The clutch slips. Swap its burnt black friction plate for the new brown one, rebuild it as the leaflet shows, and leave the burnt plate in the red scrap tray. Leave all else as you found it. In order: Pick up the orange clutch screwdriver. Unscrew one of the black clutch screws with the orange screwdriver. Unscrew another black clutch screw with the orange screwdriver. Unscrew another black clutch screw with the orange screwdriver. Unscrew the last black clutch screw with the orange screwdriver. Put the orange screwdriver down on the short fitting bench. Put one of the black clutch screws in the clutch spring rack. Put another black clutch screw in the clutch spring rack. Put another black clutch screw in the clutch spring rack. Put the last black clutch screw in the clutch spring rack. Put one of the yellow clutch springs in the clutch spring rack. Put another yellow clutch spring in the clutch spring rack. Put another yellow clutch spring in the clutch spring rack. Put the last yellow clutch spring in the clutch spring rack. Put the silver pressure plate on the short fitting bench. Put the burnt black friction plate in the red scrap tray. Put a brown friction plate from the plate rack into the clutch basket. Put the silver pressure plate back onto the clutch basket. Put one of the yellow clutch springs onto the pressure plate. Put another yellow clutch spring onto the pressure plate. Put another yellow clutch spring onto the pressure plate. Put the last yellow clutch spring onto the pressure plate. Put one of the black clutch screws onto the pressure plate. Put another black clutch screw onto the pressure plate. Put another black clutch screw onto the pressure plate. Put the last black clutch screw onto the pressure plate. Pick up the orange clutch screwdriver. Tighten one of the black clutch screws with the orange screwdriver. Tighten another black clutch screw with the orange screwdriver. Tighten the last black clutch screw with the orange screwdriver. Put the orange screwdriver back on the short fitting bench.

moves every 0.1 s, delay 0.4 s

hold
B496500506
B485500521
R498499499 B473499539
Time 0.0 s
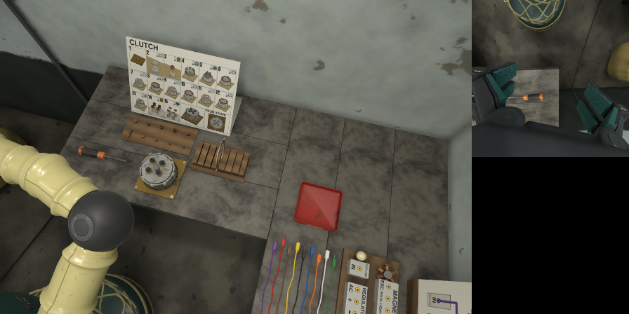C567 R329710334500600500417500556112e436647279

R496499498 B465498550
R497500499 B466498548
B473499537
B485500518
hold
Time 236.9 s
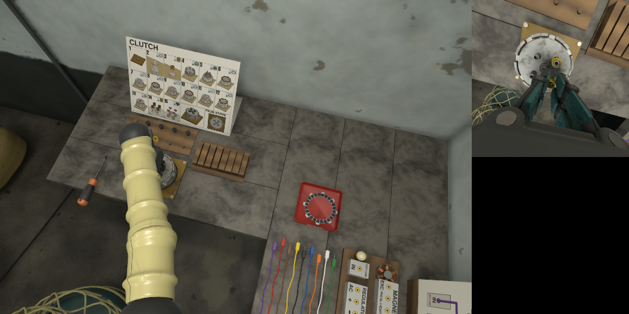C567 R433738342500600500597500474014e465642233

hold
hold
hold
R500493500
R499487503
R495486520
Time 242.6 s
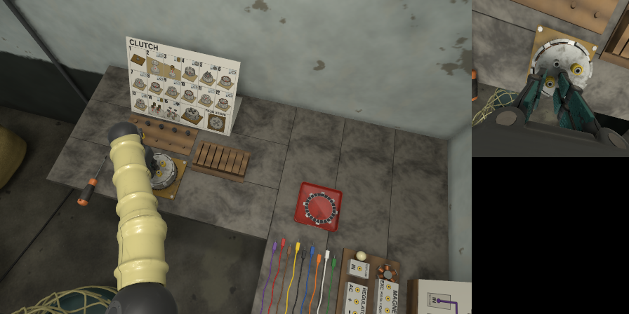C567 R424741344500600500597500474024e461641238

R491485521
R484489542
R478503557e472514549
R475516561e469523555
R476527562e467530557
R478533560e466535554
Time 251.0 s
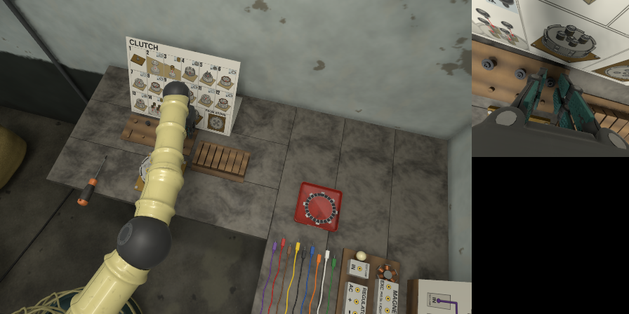C567 R453758390499600500597501474024e449673273

hold
hold
hold
R500491500
R500482498
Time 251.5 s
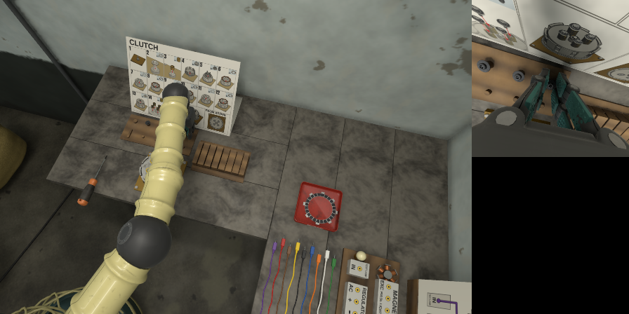C567 R453760390501600500597499475016e449673274

R497471490
R492464479
R486463464e517464466
R482467453
R479470448
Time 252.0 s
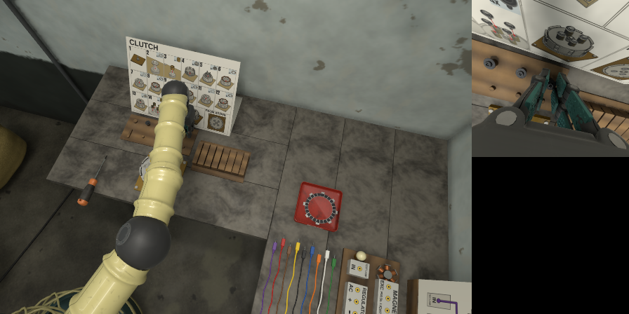C567 R453755390501600500597500474015e449671273

R477472447
R475478445e516472455
R475486444
R479498449
R483507460
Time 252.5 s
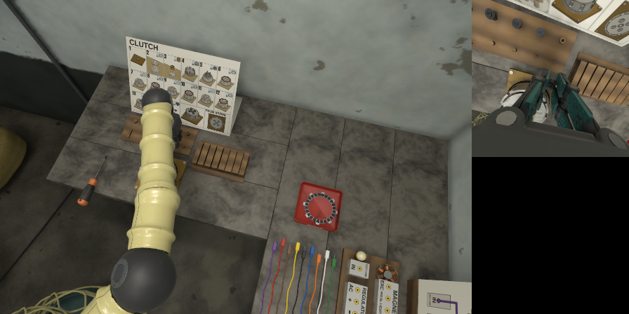C567 R445739371501600502597499475015e457652254

R490510478
R497510491
R500508499
R500506500
R500504500
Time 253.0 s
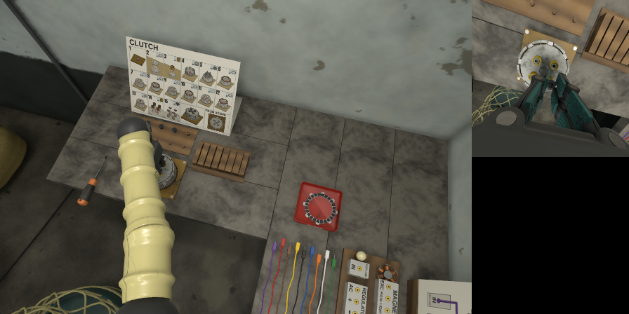C567 R434733344501600501597499475015e464640233

R500504500
R500504500
R499504500
R499503500
hold
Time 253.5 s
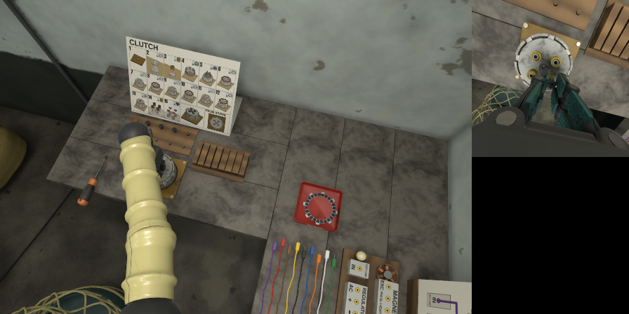C567 R433738342501600500597500474015e465641232

hold
hold
R500501500
R500503500500499500514
R500503500500499500509
R500501500500500500500
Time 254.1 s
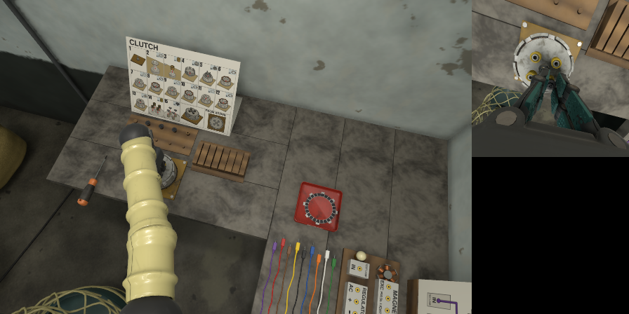C567 R433739342501600500597500475015e465641233

hold
hold
hold
R499492500e501500497
R500485503
R501484520
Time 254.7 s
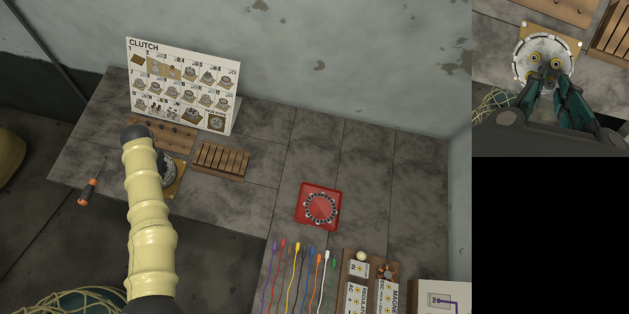C567 R433740342500600500597500475024e465642233

R503490539
R505502552
R506511557e482523547
R506520558
R507526558
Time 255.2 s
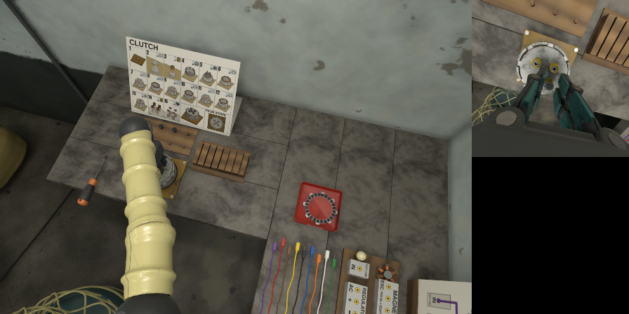C567 R434735347500600500597500475024e464641235

R506527556
R505527553
R504531541
R503533528
R503523514e496521512
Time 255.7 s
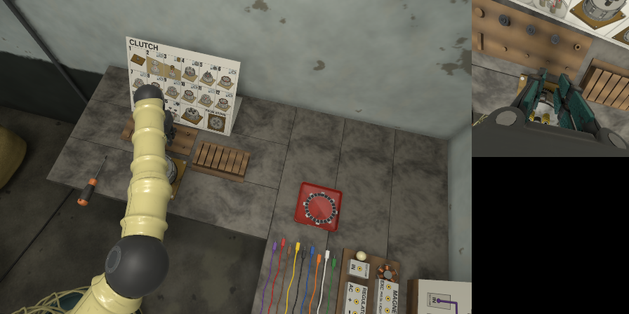C567 R438743378500600499597500475024e453654260

R502510505
R501505500501500500500
R500505500
R499506500
R499504500500500500476
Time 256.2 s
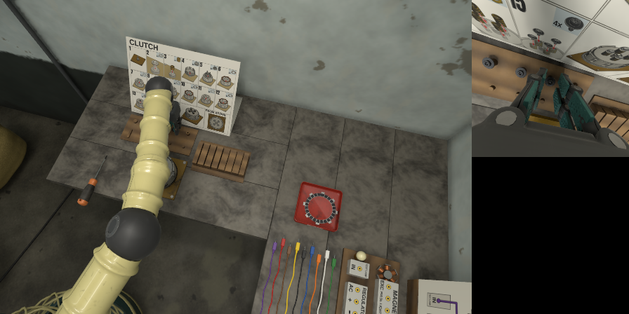C567 R439757394500600499597500475024e443671277

hold
hold
R500500500
hold
hold
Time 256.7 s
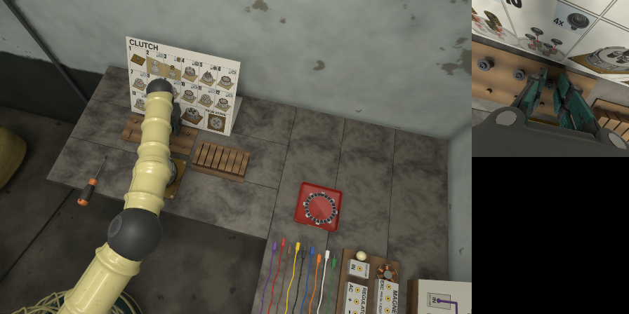C567 R439760394500600500597500475018e444672277

R500492501
R500482499
R499468487
R497459473
R495455457
R493458447e525458451
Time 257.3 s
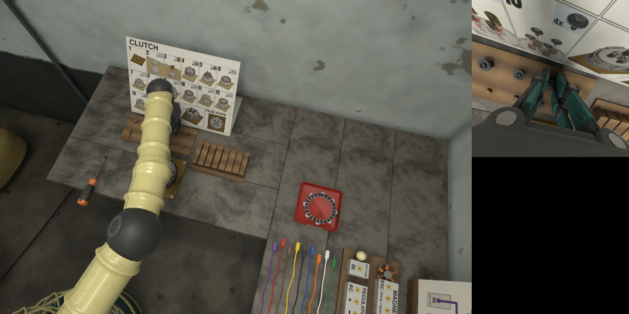C567 R439759394500600500597500475016e444672277

R493466439e528463446
R494476436e526468446
R496491441e523478452
R496504452e519489464
R498510473
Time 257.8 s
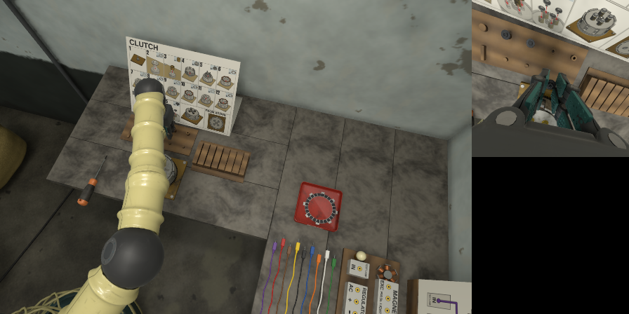C567 R438741381501600501597500475016e452653261

R500509491
R500507500
R500505500
R501503499
R501503500
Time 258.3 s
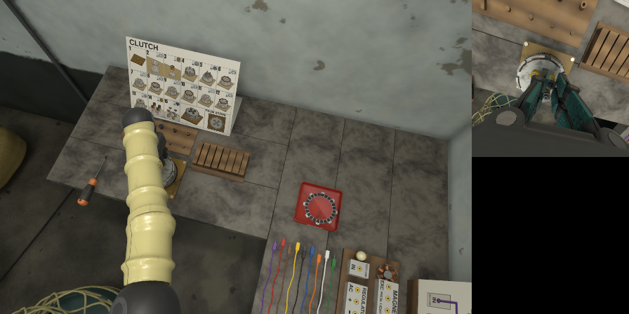C567 R435735351500600501597500475016e462643239

R500504500
R500505500
hold
hold
hold
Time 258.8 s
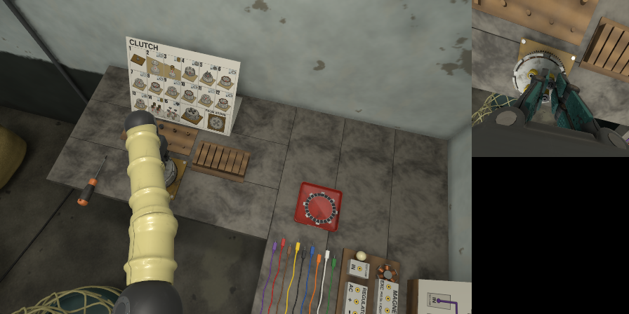C567 R436738351500600500597500475016e463644239

R499502499
R499504499500500500515
R500503500500500500509
hold
hold
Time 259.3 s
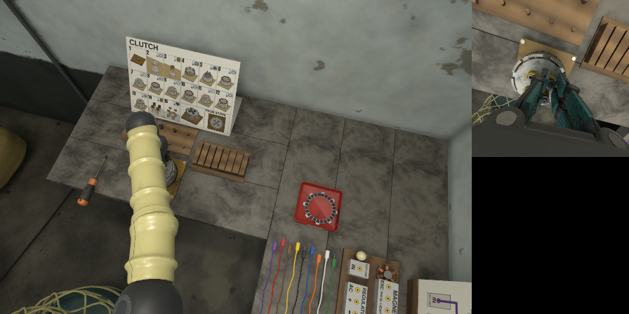C567 R436739351500600500597500475016e463645240

hold
hold
R500493500
R499486503
R495483517
R491488535
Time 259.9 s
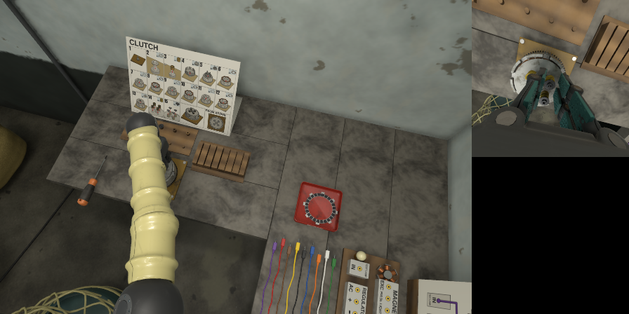C567 R436740351500600500597500475025e463645240

R488499548e477512541
R487509553500500499500e475521547
R488519554
R490527551
R490530550
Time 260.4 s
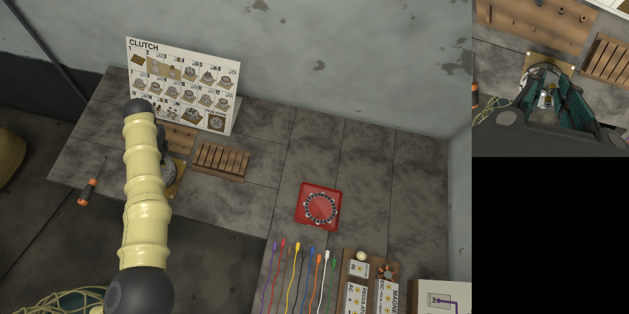C567 R433734361500600500597500475025e459644245

R490530548
R492532537
R495532524
R499522511
R500511503
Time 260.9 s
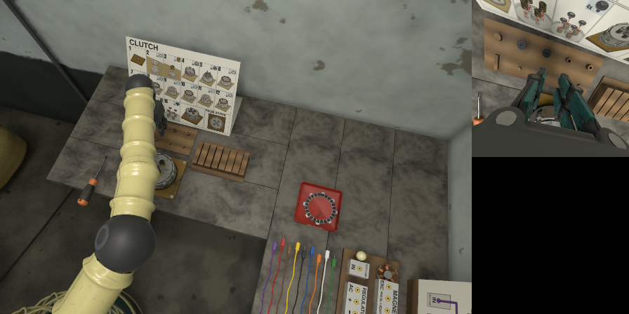C567 R428746389500600499597500475025e444659271

R499505500
R499505499
R500505500
R500504500500500500475
hold
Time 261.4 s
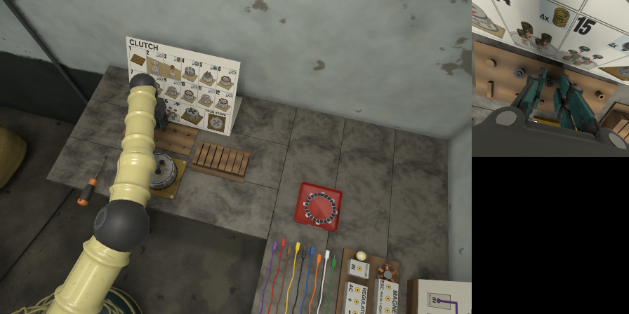C567 R426758398500600500597500475025e437671282

hold
hold
hold
hold
R500491500
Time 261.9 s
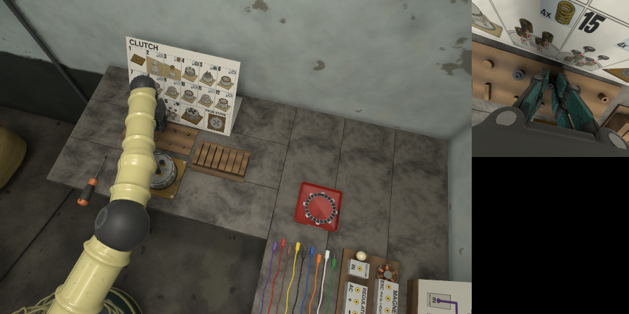C567 R426760398500600500597500475017e437671282

R500481498e503493495
R500468487
R501460472
R501456456
R500459445
R501467438e531461446
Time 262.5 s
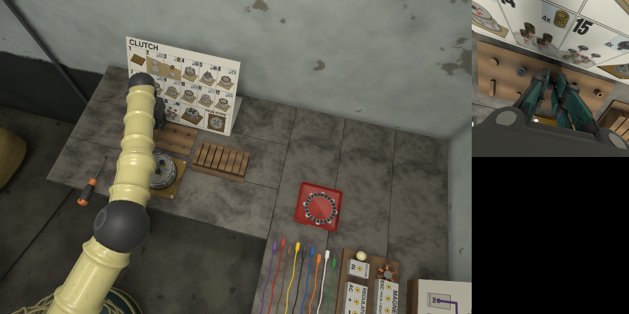C567 R426755397501600500597499475016e437670281

R501476436e530470446
R501491441e526479453
R501504451
R501510471
R500509489
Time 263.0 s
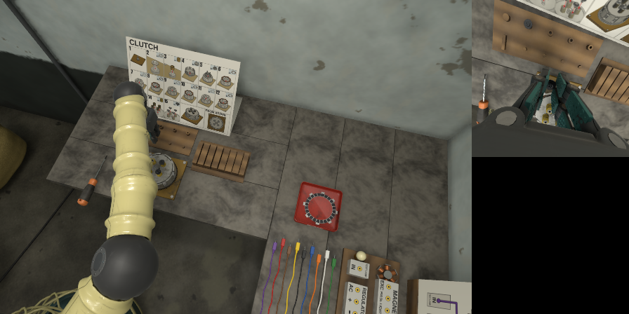C567 R426736374501600501597499475016e449648259

R500507499
R499505500
R499503499
R500503499
R500504499
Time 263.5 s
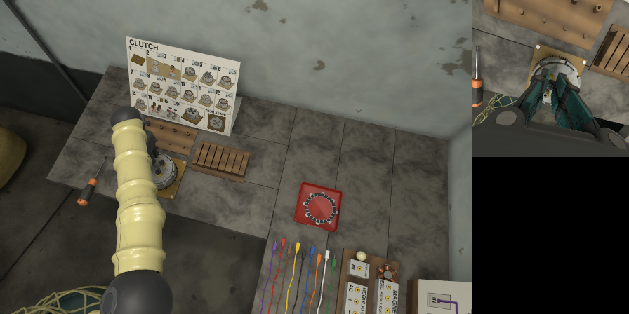C567 R427736353500600500597500475016e458642243

R500504500
hold
R499501500
hold
hold
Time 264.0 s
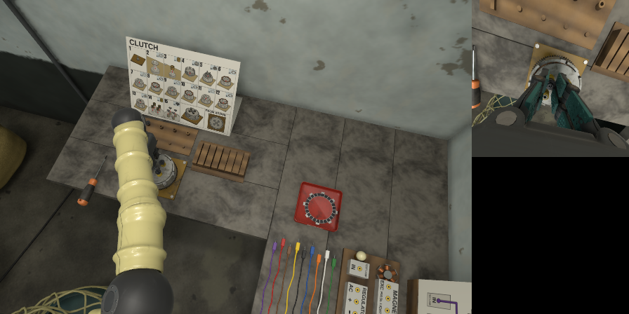C567 R427738353500600500597500475016e459643243

R500501500
R500503500500500500515
R500503500500500500509
hold
hold
hold
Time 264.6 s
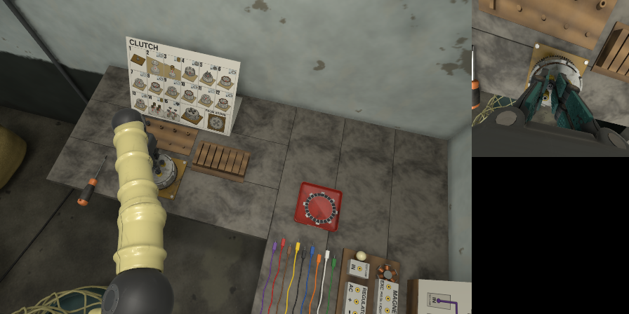C567 R427739353500600500597500475016e459643244

hold
R500493500
R499486503
R493484518
R488488536
R484499550e476515541
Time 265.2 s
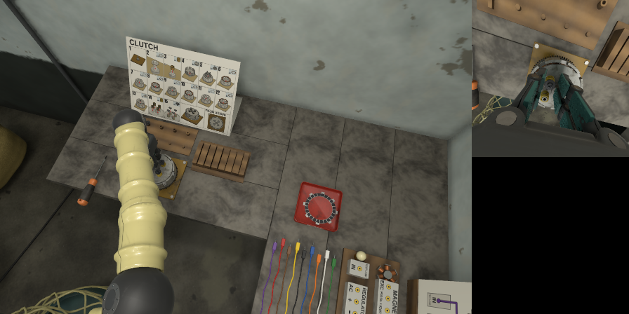C567 R427740353500600500597500475025e459643244

R483509555
R483519554
R483524551
R484527550
R485529550
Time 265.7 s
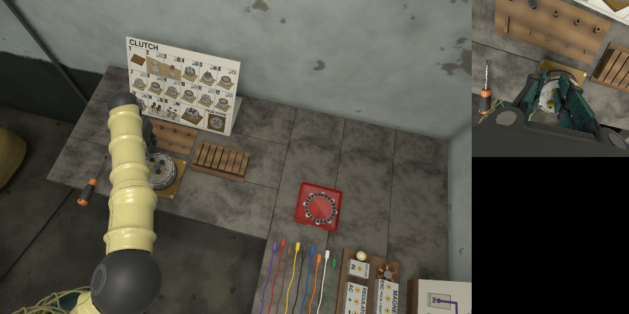C567 R422734367500600499597500475025e451645254

R487533540
R491534526
R497523511
R501511503
R501506500
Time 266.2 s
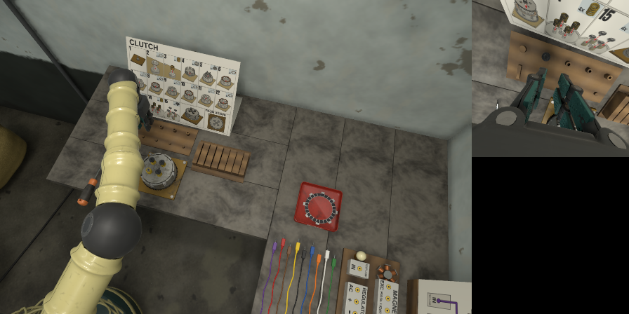C567 R415745392500600499597500475025e434662280

R500506500e504505499
R500505500
R501504500500500500475
hold
hold
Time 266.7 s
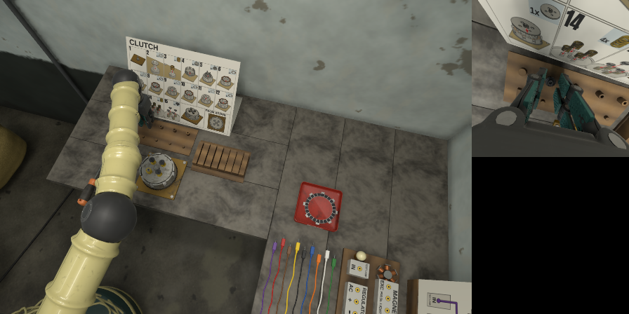C567 R412758401500600500597500475025e429670286

hold
hold
hold
R499492500
R500482498
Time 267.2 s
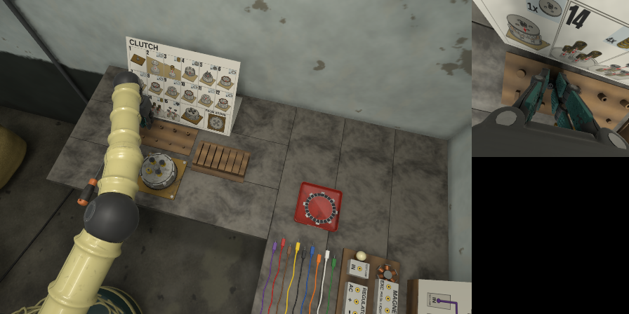C567 R412760402500600500597500475016e430672286

R502471486
R506465472
R511465456
R513469444e537461452
R513472439e538464448
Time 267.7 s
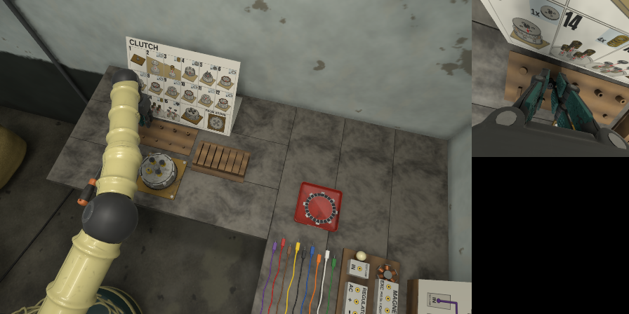C567 R412755401500600500597500475015e430670286

R512473439499500501500e533468448
R512479438e531472447
R513487436e530478446
R512498442e527486453
R509508453e522494464
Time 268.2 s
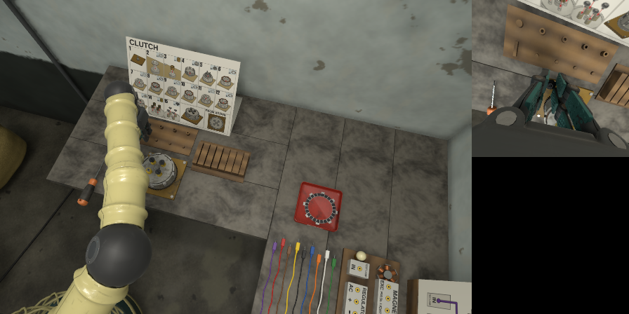C567 R418738374501600501597500475015e445650264

R505510473
R502508490
R500505498
R500504499
R500502499
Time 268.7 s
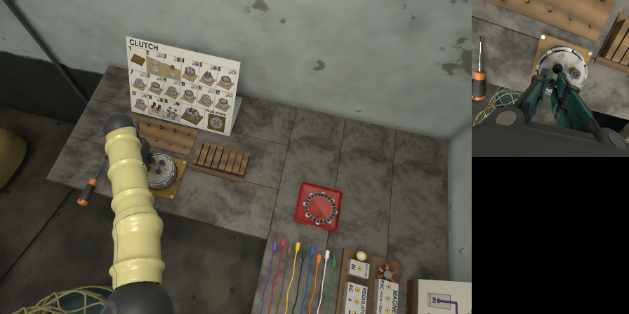C567 R423735347500600501597500475015e460639238

R500502499
R500503500
R500504500
hold
hold
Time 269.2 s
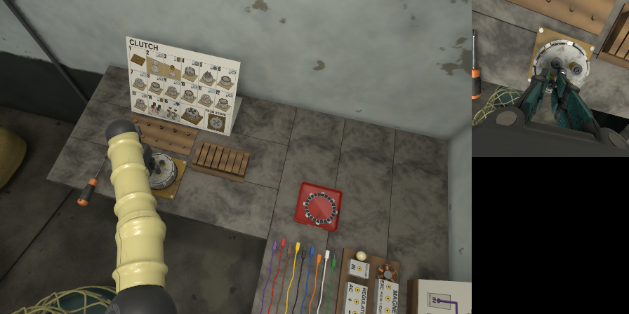C567 R424738344500600500597500475015e461640237

hold
R499501500
R499503500500500500514
R499503500500500500509
hold
hold
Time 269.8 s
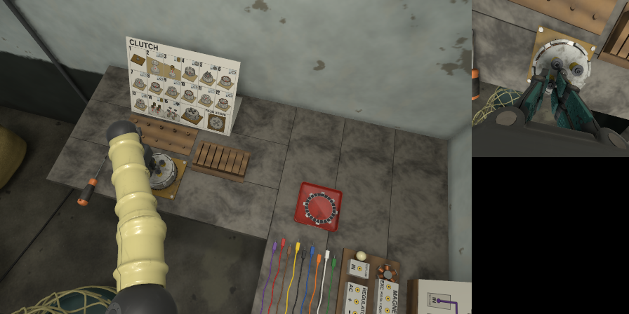C567 R424739344500600500597500475015e461640237

hold
hold
R500490499
R498482498500500500528
R484480495501500500500
R467485491503500499500
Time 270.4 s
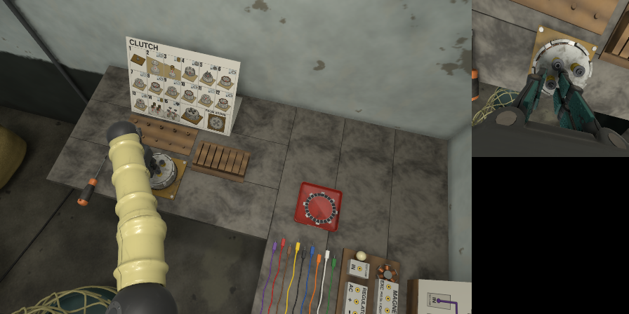C567 R424740344500600500597500475025e461641238

R455492488506500498500e487481495
R448499486509500497500e485480495
R446506485511500497500
R447511485511500498500
R449516486510500498500
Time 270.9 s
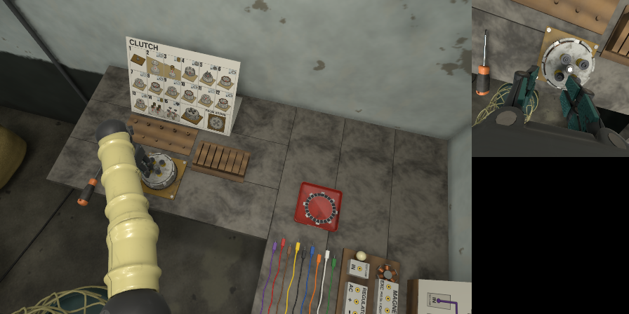C567 R420734342500600501597500475052e459635235

R452521487509501498500e467480513
R452526486509501498500e461481518
R452527486509500498500e454480520
R459523488508500498500e454483519
R468518491506500499500
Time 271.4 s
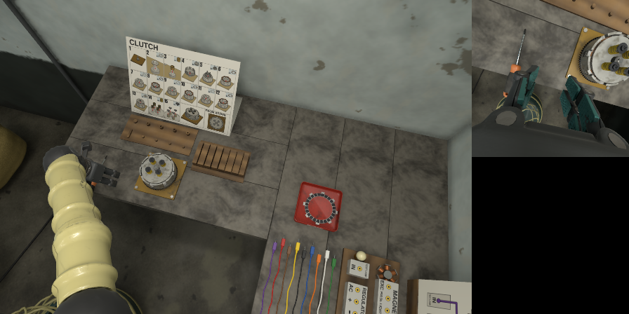C567 R389737334506598521597499475052e446623236

R482509495504500500500
hold
hold
R500500500
R499501500501500500503
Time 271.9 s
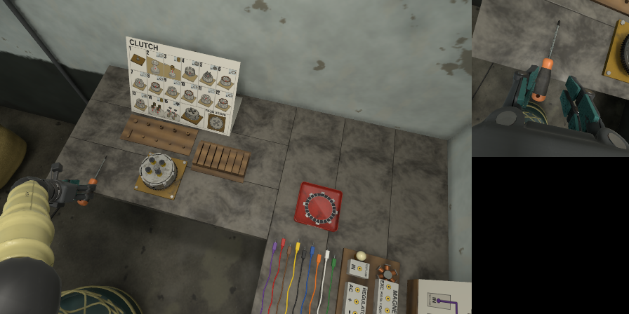C567 R367750328510593535596499473052e423614246

R500507500507500498500
R501513498513500496497
R500516497516500495500e484502513
R499517497518500494500e508521523
R500519497520500494500e516532531
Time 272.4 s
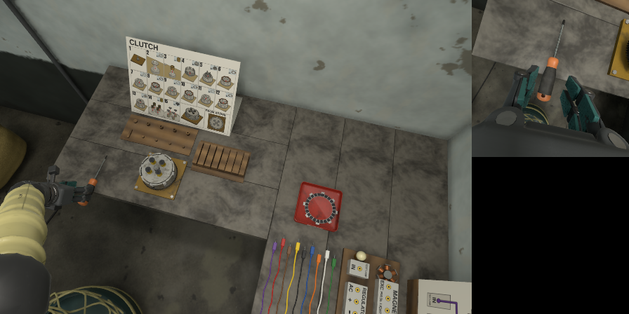C567 R365751327510592537596500473053e421613246

R500516499522500494500
R497511501524500494500
R498508501526500493500
R500506501526500493500e484537542
R499505501526500493500e478540543
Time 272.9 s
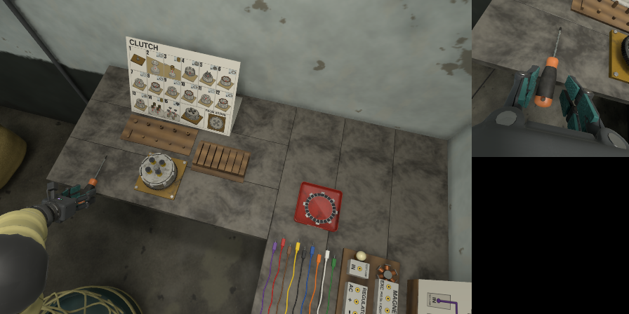C567 R366759326518577562596499473050e417618255

R499504501526500493500e471541543
R500504501524500493500
R500504501523500493500e457535536
R500503501519501494500e450526529
R499501501511501497500
